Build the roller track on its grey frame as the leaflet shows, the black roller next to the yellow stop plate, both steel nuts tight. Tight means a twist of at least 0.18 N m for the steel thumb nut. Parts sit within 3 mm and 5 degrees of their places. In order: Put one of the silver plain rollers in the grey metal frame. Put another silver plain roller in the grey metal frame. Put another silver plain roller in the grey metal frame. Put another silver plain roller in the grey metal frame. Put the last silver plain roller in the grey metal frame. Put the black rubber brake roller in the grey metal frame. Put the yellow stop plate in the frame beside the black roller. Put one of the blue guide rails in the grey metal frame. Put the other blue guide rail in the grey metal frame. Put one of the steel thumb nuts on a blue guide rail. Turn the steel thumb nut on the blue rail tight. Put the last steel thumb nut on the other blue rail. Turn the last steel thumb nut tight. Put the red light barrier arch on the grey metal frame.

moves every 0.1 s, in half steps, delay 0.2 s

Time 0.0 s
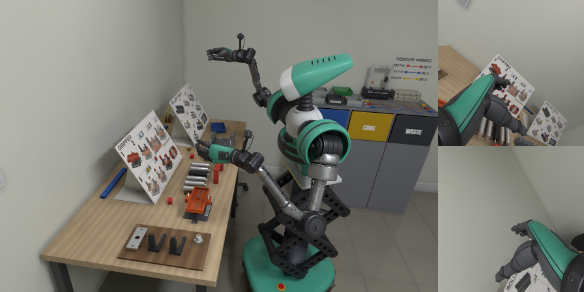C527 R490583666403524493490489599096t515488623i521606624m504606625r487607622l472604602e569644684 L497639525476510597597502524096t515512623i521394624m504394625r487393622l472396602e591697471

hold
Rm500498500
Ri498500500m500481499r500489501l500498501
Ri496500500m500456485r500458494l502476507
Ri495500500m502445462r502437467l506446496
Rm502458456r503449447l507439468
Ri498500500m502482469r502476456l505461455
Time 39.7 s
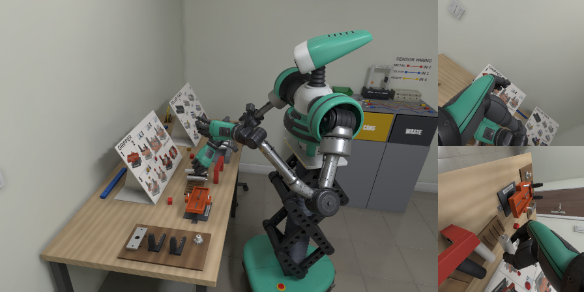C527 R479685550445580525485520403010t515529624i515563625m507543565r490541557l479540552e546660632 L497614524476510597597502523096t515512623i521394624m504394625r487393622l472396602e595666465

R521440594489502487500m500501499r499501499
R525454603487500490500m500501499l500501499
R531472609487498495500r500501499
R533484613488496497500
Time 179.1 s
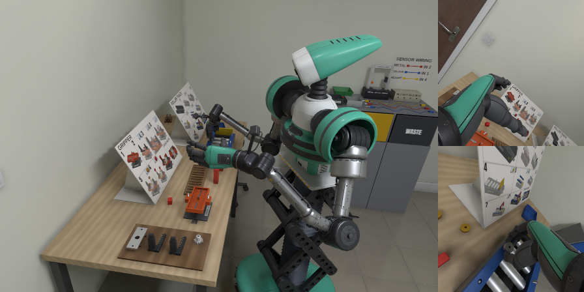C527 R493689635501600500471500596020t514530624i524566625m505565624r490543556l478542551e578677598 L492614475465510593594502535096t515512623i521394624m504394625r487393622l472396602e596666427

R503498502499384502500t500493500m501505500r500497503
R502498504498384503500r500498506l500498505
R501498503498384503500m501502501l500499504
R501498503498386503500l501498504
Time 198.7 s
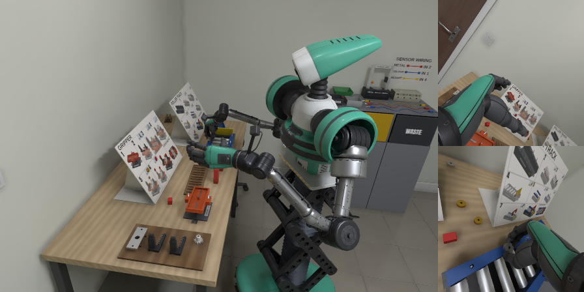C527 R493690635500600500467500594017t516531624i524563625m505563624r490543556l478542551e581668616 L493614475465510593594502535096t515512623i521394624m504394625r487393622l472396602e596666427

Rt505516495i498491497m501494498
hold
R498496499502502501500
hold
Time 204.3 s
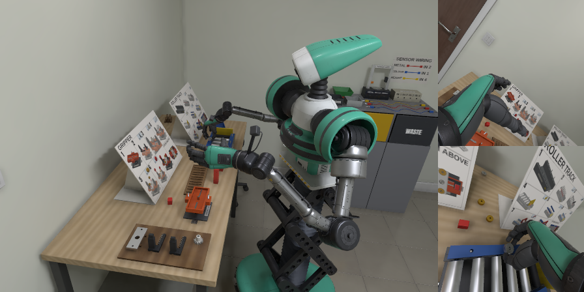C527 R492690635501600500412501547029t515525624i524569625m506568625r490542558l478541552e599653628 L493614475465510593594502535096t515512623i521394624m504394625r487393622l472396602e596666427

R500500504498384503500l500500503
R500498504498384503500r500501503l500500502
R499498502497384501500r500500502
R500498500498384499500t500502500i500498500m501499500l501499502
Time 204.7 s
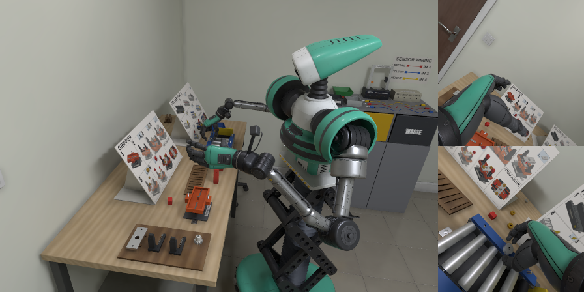C527 R492690635500600500405501469033t515522624i524571625m506571625r490540564l478540557e597642637 L492614475465510593594502535096t515512623i521394624m504394625r487393622l472396602e596666427

R500500500498384499500t500508500i500492500m501493500
R500500500498384499500t500503500i500497500m500498500
R501500498498382499500t500506499i500498500m500498500r500500499
R501498498498390499500t501512497i499496499m499496499r500500497l500501498e395440516
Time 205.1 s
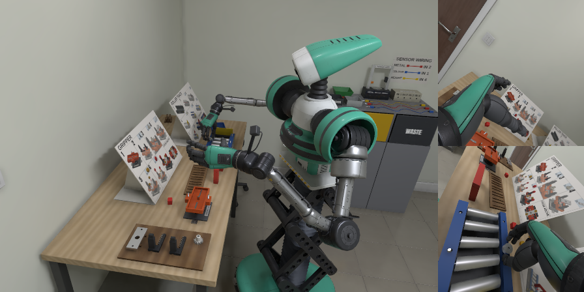C527 R492690635499600500455500411025t515526624i524567625m507567625r490540566l479539559e579637642 L492614475465510593594502535096t515512623i521394624m504394625r487393622l472396602e596666427

R502498501498428499500t501519494i499491497m500492497l501500497
R501498503501476498500t501519494r500500497l501500497
R503498499501538498500t500518495i499493498m500494498r500500497l501500498
R504498498501586498500i499492498l500500498
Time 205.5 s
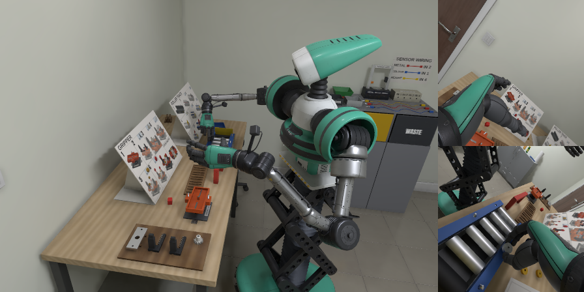C527 R492690636499600499515499401018t517530623i524564624m506563623r490540563l479539557e565629644 L492614475465510593594502535096t515512623i521394624m504394625r487393622l472396602e597666428

R503498499499612497500m500496499r500500497l500500498e604556483
R503498499501618498500t502518494l500500498
R500498500501618498500t504518494i498494498r499500497l500501498
R500498500500620500500
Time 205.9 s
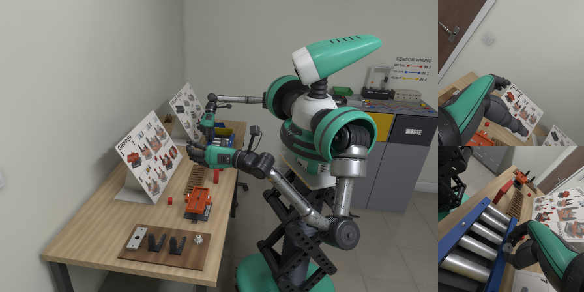C527 R492690636500600500460500408017t514530624i524563624m506562623r491540560l479539554e582638642 L493614475465510593594502535096t515512623i521394624m504394625r487393622l472396602e596667427

R500498500500620500500
R501498498500618500500i499493498r500501499l500501498e564534459
R499498497500618500500e540550452
R499498497500618500500
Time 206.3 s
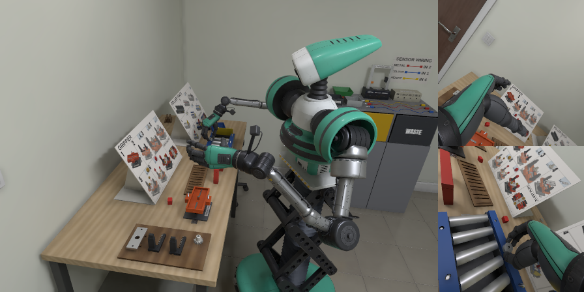C527 R493690636501600500406501465017t515531624i524564625m506563624r490540558l479540553e598644635 L493614475465510593594502535096t515512623i521394624m504394625r487393622l472396602e596666427

R498498496500620500500t505516495i498492498r500501499l500501499
R497498498502620501500
R497498498502620501500
R497498498500620500500r500502499
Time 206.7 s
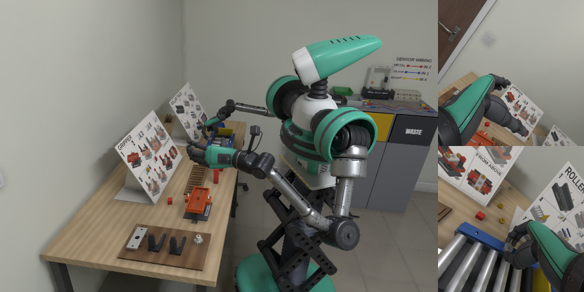C527 R493690635500600499409501542017t515531623i524563625m506563624r490541557l478541551e598655627 L493614475465510593594502535096t515512623i521394624m504394625r487393622l472396602e596666427

R497498498501620498500
R497496498501612498500e394538472
R497496498501576498500
R497496498
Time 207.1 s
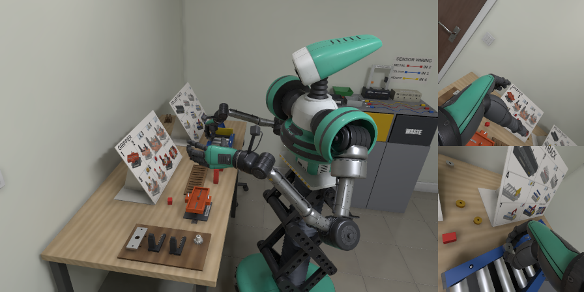C527 R493690636500600499467501594017t515531623i523564625m506563624r490543556l478542550e581665620 L493614475465510593594502535096t515512623i521394624m504394625r487393622l472396602e596666427

hold
Rt506516495m499494498
hold
Rt503508498i499496499m500497499
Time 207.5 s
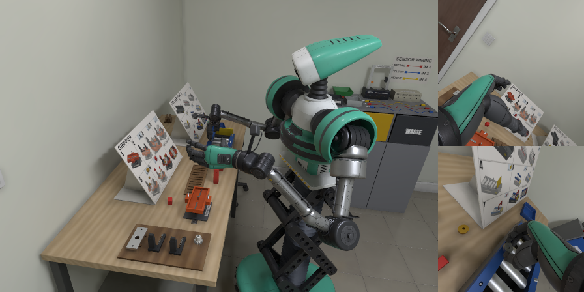C527 R493690636500600499489501599017t515531623i523564625m506563624r490543556l478542550e577666619 L493614475465510593594502535096t515512623i521394624m504394625r487393622l472396602e596666427

R497498498502500501500t499500500i500499500m501500500
R498498499502476501500t499499500i500501500m501501500
R497498501499438502500t499498500i500502500m501502500
R499498502499408502500t500498500i500502500m500502500e585466530
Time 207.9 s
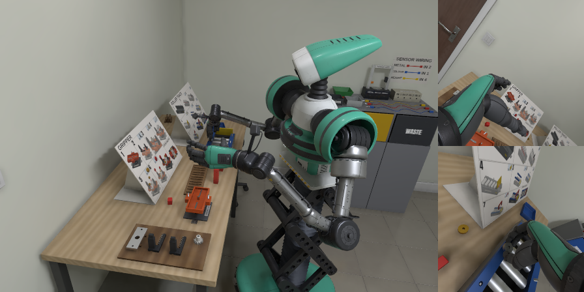C527 R493690635500600500488500599019t515530624i523565625m506564624r490543556l478542550e579666620 L493614475465510593594502535096t515512623i521394624m504394625r487393622l472396602e596666427

R502498501499396502500t500498500i500503500m500502500
R502498501499392502500t500494500i500504500m500505500r500498504l500499503
R501498503499390502500t500493500i500504500m500504501
R501500503501390503500t500496500m500503501r500498507l501498506
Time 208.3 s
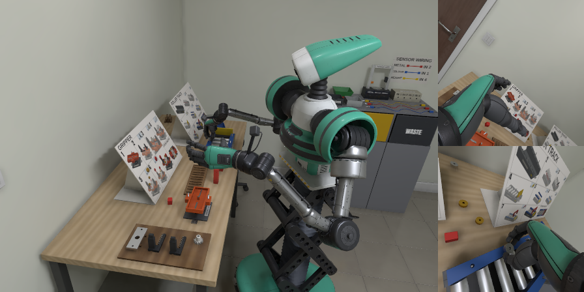C527 R492690635501600500432501573025t515527624i523567625m506567624r490543556l478542551e595658625 L492614475465510593594502535096t515512623i521394624m504394625r487393622l472396602e596667427

R502500504501390503500r500500504l501499503
R502500504499390502500m500501500r500500504
R500498504497390501500l500500502
R498500503497390501500r500500502
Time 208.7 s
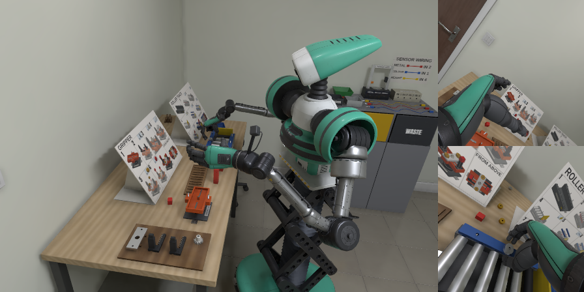C527 R493690635501600501400501505033t515522624i523571625m506571625r490541562l479540556e600646633 L492614475465510593594502535096t515512623i521394624m504394625r487393622l472396602e596667427

R499500502497388501500r500500502
R500500500497388501500t500504500i500495500m500495500r500499502l501499502
R500500500498388499500t500510500i500490500m500489500
R500500500498388499500t500502500i500499500m500499500
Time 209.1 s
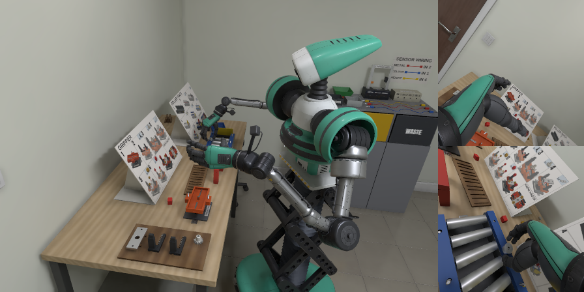C527 R493690635500600500424500435033t515522624i523571625m506571625r490541565l478540558e589641640 L492614475465510593594502535096t515512623i521394624m504394625r487393622l472396602e596667427

R500498500498388499500t500509499i500496499m500497499r500500498l500501499
R500496500498412499500t501515496i499495498m500496497r500500497l500500497e416452515
R501496503501452498500t501519494i499492498m500492497
R503500499501506498500i499494498r500500497l501500497
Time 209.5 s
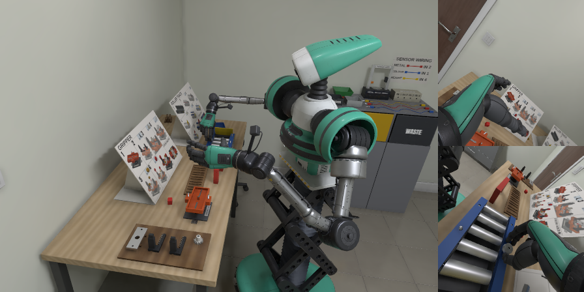C527 R492690635499600500489499401022t516527624i524565625m506565625r490540565l479539558e570633644 L492614475465510593594502535096t515512623i521394624m504394625r487393622l472396602e596666427

R504500498501560498500t500517495i499491498m500495499r500500497
R504498498501598498500l501501498
R503498499501612498500t502518495r500500497l500500498e600544476
R502500501500614500500l500500498
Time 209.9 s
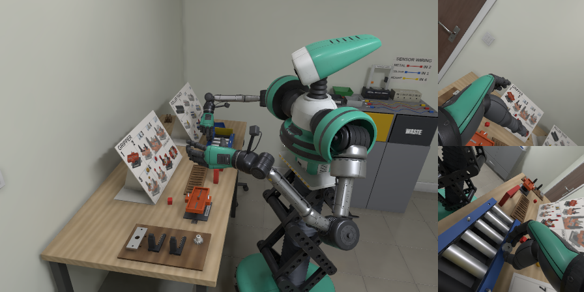C527 R492690636500600500476500403017t515530624i523563625m506561623r491540561l479539555e578637643 L492614475465510593594502535096t515512623i521394624m504394625r487393622l472396602e596666427

R500500500500614500500r499500497l500500498
R501500498500614500500t504518494m499495498r499501498l500501498
R501500498500612500500
R501500498500612500500
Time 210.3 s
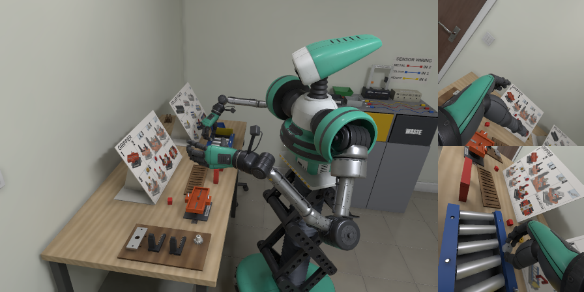C527 R492690636500600500415500447017t514530624i524563625m506562624r490540558l479540552e595642637 L493614475465510593594502535096t515512623i521394624m504394625r487393622l472396602e597666427

R499500497500614500500r500501499l500501499
R498498499500614500500
R498498499502614501500
R497500498502614501500t505517495i499492497r500501499l500501500
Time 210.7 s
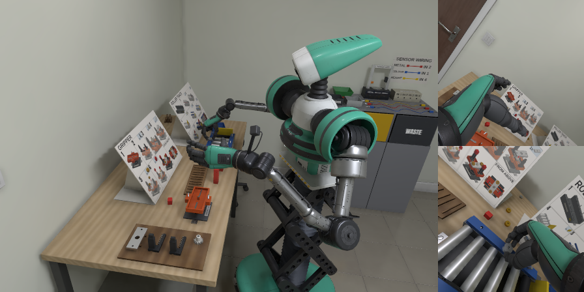C527 R493690635500600499402501519017t514530624i523563625m506562624r490541557l478541551e601648631 L492614475465510593594502535096t515512623i521394624m504394625r487393622l472396602e597666428

R497498498501614498500e426552479
R497498498501614498500
R497498498501614498500
R498498496503592499500e413530478
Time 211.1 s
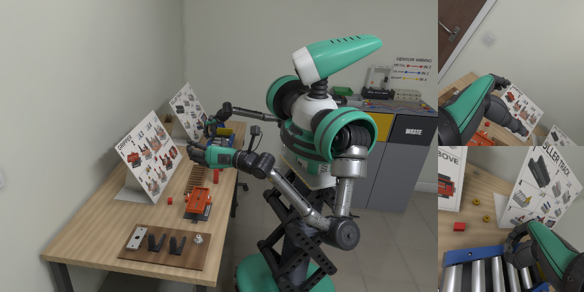C527 R493690636500600499442501582017t514530624i524563625m505562624r490542556l478542551e589659626 L493614475465510593594502535096t515512623i521394624m504394625r487393622l472396602e596666427

R497498498503552499500
hold
R498498499500504500500
Rt506517494i498491497m500493497r500501499
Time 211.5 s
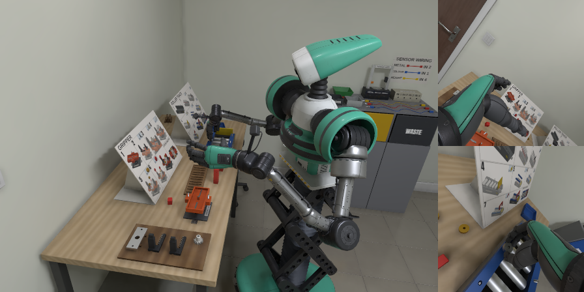C527 R493690636500600500489500599017t514531624i524563625m505562624r490542556l478542551e578663623 L492614475465510593594502535096t515512623i521394624m504394625r487393622l472396602e596666427

Rt505513496i499493498m500495498r500501500
Rt501504499i500497499m500498499
Rt499499500i501500500m500501500r500499500
Rt499499500i500501500m500501500
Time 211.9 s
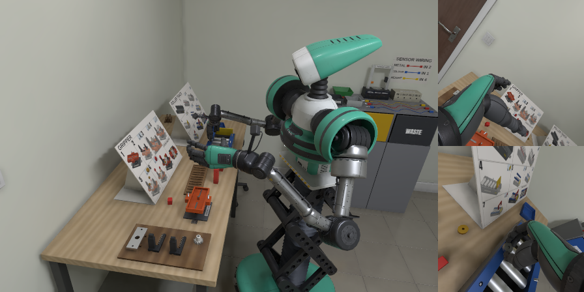C527 R493690635500600500489500599018t515530624i524564625m505563624r490543556l478542551e578663623 L493614475465510593594502535096t515512623i521394624m504394625r487393622l472396602e596666427

Rt500498500i500502500m500502500
R498498499t500498500i500502500m500502500
Rt501494500i500505500m500506500r500500502l500499501
Rm501507500r500500504l500500503
Rm501505501r500499503l500499504
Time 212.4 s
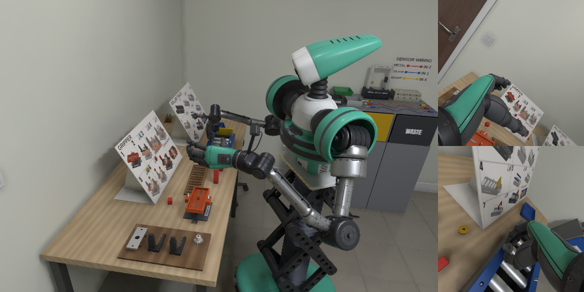C527 R492690635500600500490500599023t514528624i524567625m505566624r490542556l478542551e577663623 L492614475465510593594502535096t515512623i521394624m504394625r487393622l472396602e596666427

Rr500499506l501498506
R500500500500492500500i500501500m500500501
R499500502500456500500t500499500r500499504l500500502
R501500503500416500500r500500502l500500502
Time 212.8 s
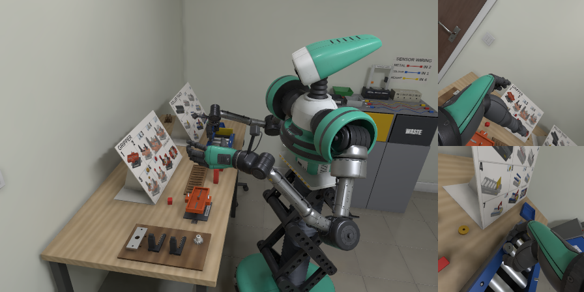C527 R492690635500600500490500599033t515523624i524571625m506572625r490541562l478540556e578663623 L492614475465510593594502535096t515512623i521394624m504394625r487393622l472396602e596666427

R503500502500390500500r500500502
R503498502499384502500l501499502e596448527
R502498501499382502500
R499496502499390502500
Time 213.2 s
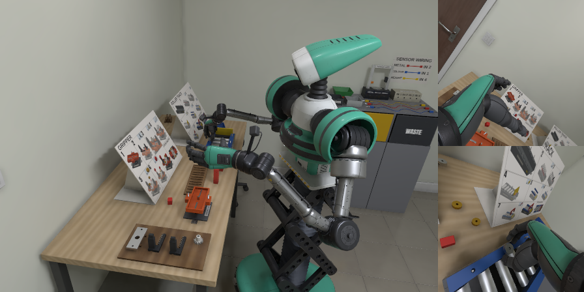C527 R492690635501600500437501578034t514523624i524571625m506571625r490540565l478540559e594656628 L492614475465510593594502535096t515512623i521394624m504394625r487393622l472396602e596666427

R499496502500428504500
R499498502500470504500
R502500501
hold
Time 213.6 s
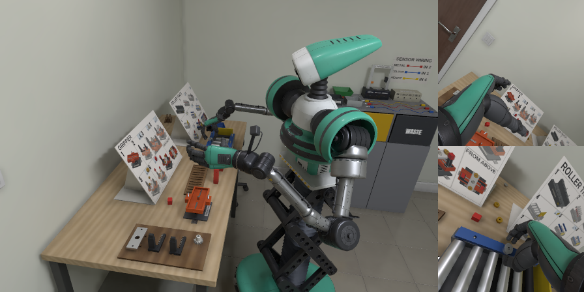C527 R492690635500600500404500528034t514523624i524571625m506571625r490540566l479539560e601648632 L492614475465510593594502535096t515512623i521394624m504394625r487393622l472396602e596666427

R500498500500500500500
R500500500
R503500499
Rt501502500i500498500m500497500
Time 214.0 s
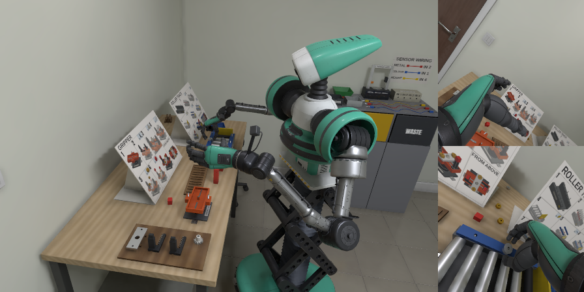C527 R492689635500600500404500527034t514523624i524571625m506571625r490540566l479539560e601648632 L492614475465510593594502535096t515512623i521394624m504394625r487393622l472396602e596666427

Rt501507500i500493500m500492500
Rt500511500i500489500m500488500
Rt500510500i500489500m500489500
Rt500508500i500495500m500500499
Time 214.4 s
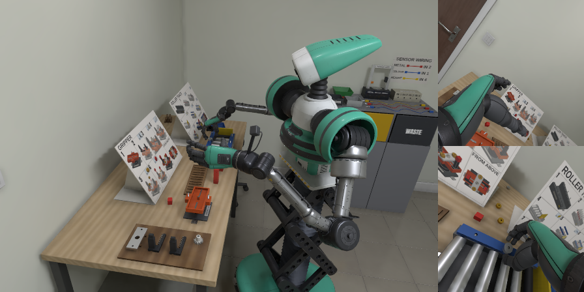C527 R493690635500600500404500527021t515528624i524565625m506565626r490540566l479539560e602648631 L492614475465510593594502535096t515512623i521394624m504394625r487393622l472396602e596666427

Rt501504499i499499499m500496498
Rt502515494i498494497m500491495r500500498l500500498
Rt502523491i497489496m499486494r500500497
Rl501500497
Rt502523492i498488496m499486495r500500497
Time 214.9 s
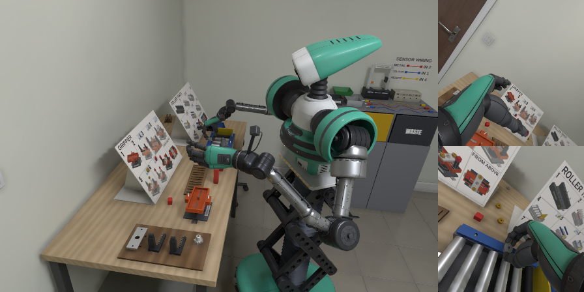C527 R493690635500600500404500527017t515531624i524563625m506564625r490540565l479539559e601648631 L492614475465510593594502535096t515512623i521394624m504394625r487393622l472396602e596666427

Rr500500497l501501497
Rt502524491
Ri498488496m500487494r500500497l500500498
Rt502525491l500500498
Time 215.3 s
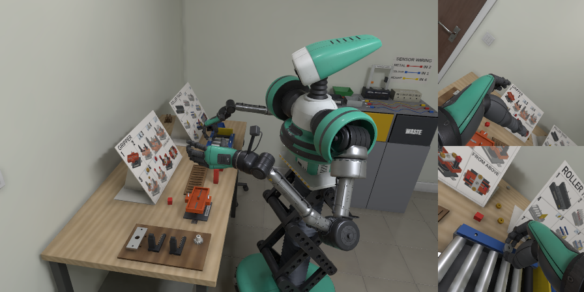C527 R493690635500600500404500527016t515531624i524562625m505562626r490540560l479540555e601648631 L492614475465510593594502535096t515512623i521394624m504394625r487393622l472396602e596666427

R500500500500510500500t502525490i498487495m500486493r500501497l500500498
R500500500500530500500t502526490l500501498
R500500500500546500500m500486494l500501498
R500500500500552500500r499501499e480522490
R500500500500552500500
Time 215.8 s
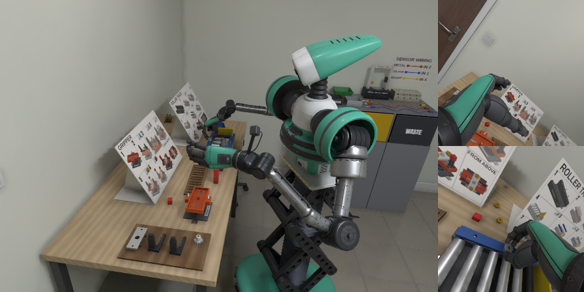C527 R493690635500600500408500539016t514531624i525562625m505562625r491541557l479540552e600651630 L492614475465510593594502535096t515512623i521394624m504394625r487393622l472396602e596666427

R500500500500552500500
R500500500500552500500t505526490i497488496r500501499l500501499
R500500500499552497500
R500500500499552497500e456518495
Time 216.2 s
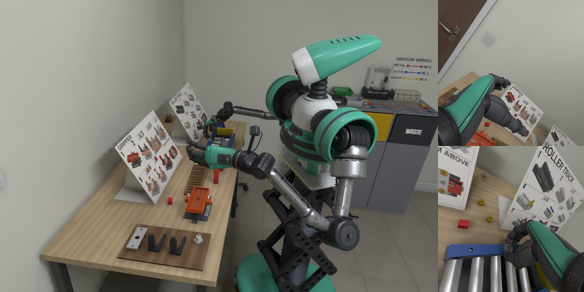C527 R493690635499600500427499569015t513531624i525561625m505562626r490542557l479541551e595656628 L492614475465510593594502535096t515512623i521394624m504394625r487393622l472396602e596666427

R500500500500552500500
R500500500500540500500
R500500500500522500500
hold
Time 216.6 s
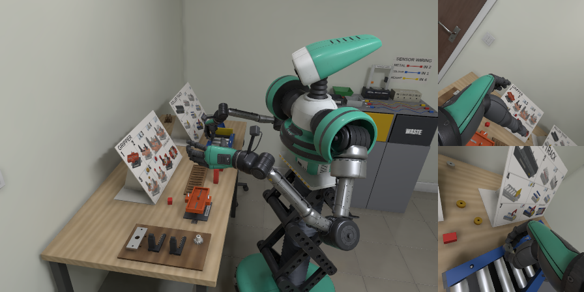C527 R493690635499600500456500590015t513532624i524562625m505562626r490543556l478542551e587659626 L492614475465510593594502535096t515512623i521394624m504394625r487393622l472396602e597666427

hold
R502500501500498500500t506520493i498491497m500489495
R499500502500488500500t502507498i499497499m500496498
R499500502498454499500t500499500i500501500m500501500
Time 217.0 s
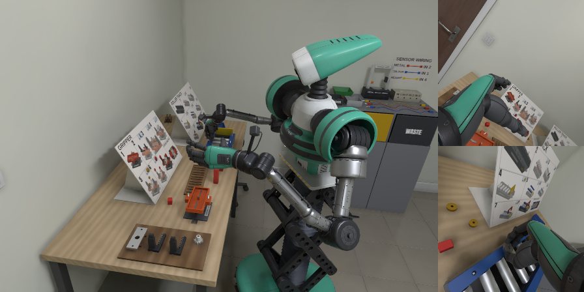C527 R493690635500600500461500592015t512532624i524561625m505562626r490543556l478542551e586660626 L492614475465510593594502535096t515512623i521394624m504394625r487393622l472396602e597666428

R499500502498416499500t500499500i500502500m500501500e567462521
R502500501500390500500t500499500i500502500m500502500
R502500501501382503500t499499500i500502500m500502500
R501498503499382502500t499496500i500506500m500506500r500499501l500499501
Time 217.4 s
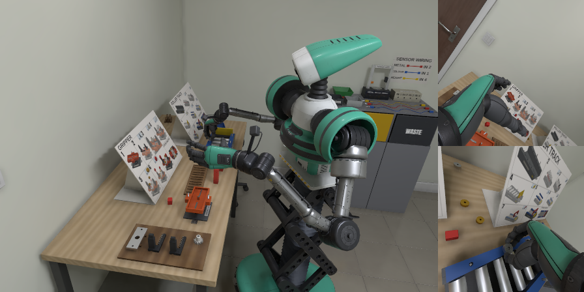C527 R493690635501600499429501571020t513528624i524563625m505564626r490543556l478542551e596653629 L492614475465510593594502535096t515512623i521394624m504394625r487393622l472396602e596666427

R499498502499384502500t502502500i499501500m501497499r500498510l501497509
R497498501498386503500t503504500i499499500m501497499
R499498502498386503500t503512498i499493499m501493498r500499506l501499505e467474527
R497498501496384502500t501500500i500498500m501500500r500500502l500500502e440502518
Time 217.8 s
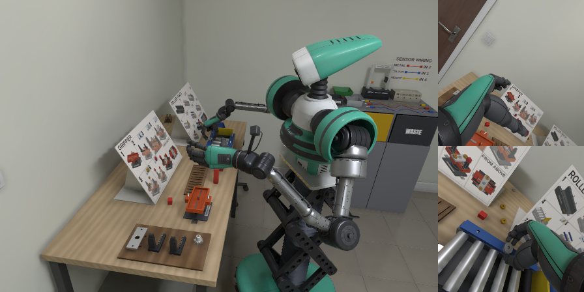C527 R493690635501600501400501498024t513527624i524567625m506565625r490540561l479539556e600641636 L492614475465510593594502535096t515512623i521394624m504394625r487393622l472396602e596666427

R497498498497384501500t500501500m501500500
R498496496497416501500t499508498i499495499m500497499r500500499l500500499
R498496499499464502500t500517495i499493498m499493497r500500497l501500497
R500498500500528500500t501521493i499492497m499491496
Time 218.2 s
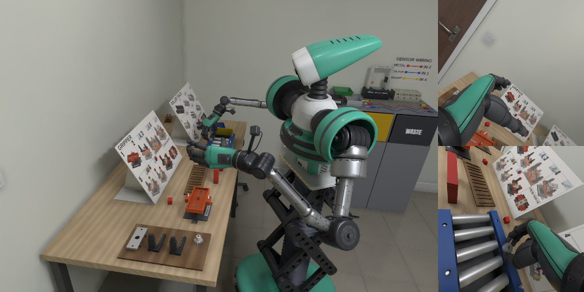C527 R492690636500600500430500429021t516528624i524564625m507564625r490540566l479539559e588640640 L492614475465510593594502535096t515512623i521394624m504394625r487393622l472396602e596666427

R500498500501580498500t500521493m500492497r500500497l501501497
R500498500501612498500i499493498r500500497e573524467
R500498500502620501500t502515496i499496499m500493498l500500498e561544452
R498498499502620501500t505513497r500500497l500500498
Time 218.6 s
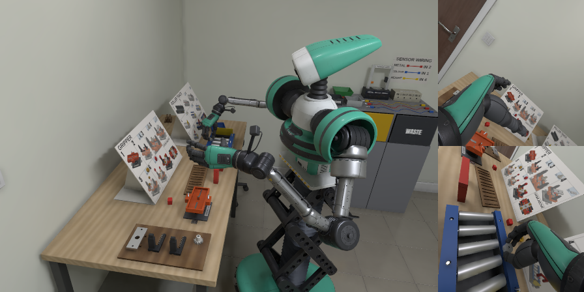C527 R493690635501600500414501449017t513531624i524562624m506564625r490540562l479539556e596643637 L493614475465510593594502535096t515512623i521394624m504394625r487393622l472396602e596666427

R497498501502620501500t507512497m499492497l500500498
R497498501502620501500t509515496i498495499m499491497r500501497l500501498
R498498496500620500500t510517495i498493498m499492497l500501498
R497498493500620500500t512519494i498491497
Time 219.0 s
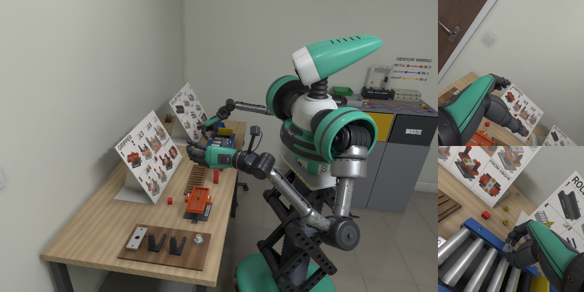C527 R493690636500600500404501528016t510531624i524563625m506562625r490540559l479540553e600653628 L492614475465510593594502535096t515512623i521394624m504394625r487393622l472396602e596666428

R496498491500618500500m500497499r499501499l500501499e412546480
R493496491503584499500t509516495i499491498m500495498e427524494
Rt510513496i499492498m500496499r499501499
R492496493501508498500t512511498r500501499
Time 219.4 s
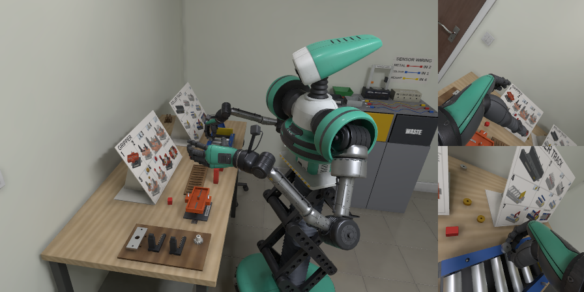C527 R494690636499600499454500589008t505537622i524563625m506557623r490541557l478541551e588662623 L493614475465510593594502535096t515512623i521394624m504394625r487393622l472396602e596667427

Rt512508499i499494498m500497499r500502499
Rt512505500i499495499m501498499
Rt511503500i499496499m501499499r500501500
Rt510497501i499500499m501504500r500498502l500500501
